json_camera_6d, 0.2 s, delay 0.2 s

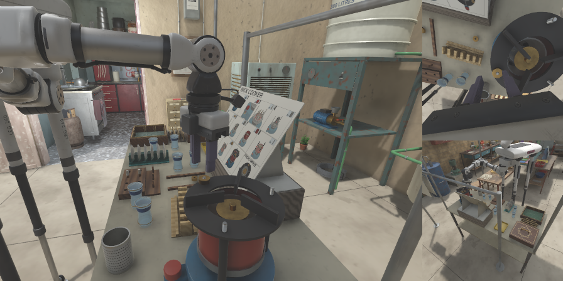R -18 48 477, -2 94 35, 64 28 -71, 42. Base. Camera 471, 2 -94 -35
{"arm": {"position": [-0.018, 0.048, 0.477], "rotation": [0.764, -0.214, 0.608, 0.644, 0.283, -0.711], "gripper": 0.042}, "base": [0.000, 0.000, 0.000]}

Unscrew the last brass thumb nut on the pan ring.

{"arm": {"position": [-0.015, 0.056, 0.467], "rotation": [0.786, -0.208, 0.582, 0.618, 0.283, -0.734], "gripper": 0.042}, "base": [0.000, 0.000, 0.000]}
